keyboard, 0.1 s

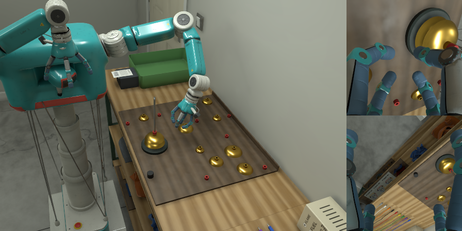R -341 543 953, 0 100 0, 94 0 34, 126, tips 0 -73 123, 72 0 123, 0 72 123, -72 0 123. L 57 876 1122, -36 92 -14, -36 -28 -89, 35, tips 0 24 123, 24 0 123, 0 -24 123, -25 0 123. Base. Camera 998, 2 60 80, 100 -3 0

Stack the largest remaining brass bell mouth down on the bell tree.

L> d23 f2 w4 i1 l2
